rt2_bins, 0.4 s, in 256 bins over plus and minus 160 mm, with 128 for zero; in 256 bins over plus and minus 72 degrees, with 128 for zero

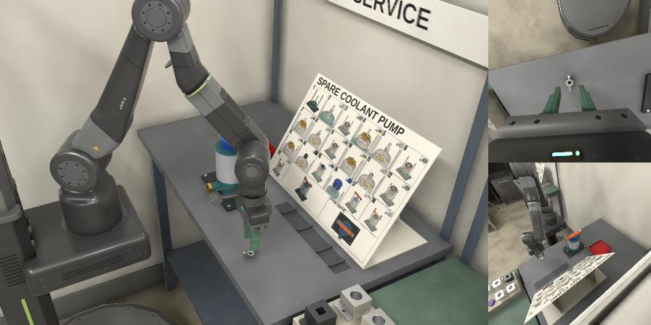R 382 -275 58, 0 0 -100, 13 99 0, 34. Base. Camera -43 -1059 873, 38 74 -55, 89 -46 0

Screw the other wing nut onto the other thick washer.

0 127 128 125 128 128 128 176 128 128 128
